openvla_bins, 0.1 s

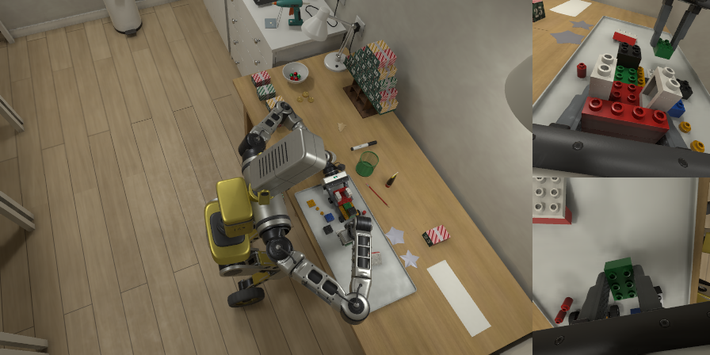R 331 254 1459, -3 41 91, -92 34 -19, 31. L 335 101 1567, 36 92 -14, -92 33 -20, 64. Base. Camera 1454, 2 -48 -88

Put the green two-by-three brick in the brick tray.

127 134 134 128 127 128 0 128 128 128 128 128 128 124 128 128 128
